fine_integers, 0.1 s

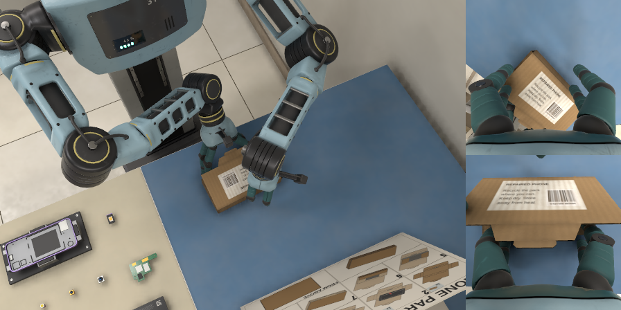R 369 55 826, 54 -2 -84, -3 -100 0, 112, tips 18 -66 131, 19 65 131, -19 66 131, -19 -66 131. L 461 104 865, -14 14 -98, 67 -71 -19, 89, tips 19 53 131, 19 -53 131, -19 -63 129, -19 53 131. Base. Camera 777 -121 1868, -37 17 -91, 48 87 -3
36889,5501,82598,30061,-416,8807,11170,1832,-6644,13110,1857,6480,13125,-1857,6586,13100,-1857,-6598,13109,46102,10389,86480,-27514,-10926,1157,8937,1887,5277,13126,1857,-5280,13105,-1857,-6260,12896,-1857,5281,13104,0,0,0

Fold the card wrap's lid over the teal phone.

36805,5488,82154,30181,-322,8661,10003,1742,-6374,13168,1857,5780,13421,-1857,6578,13107,-1857,-6589,13116,46104,10533,86254,-26997,-11176,1297,8967,1883,5296,13123,1857,-5328,13098,-1857,-5960,12996,-1857,5328,13098,4,8,-1
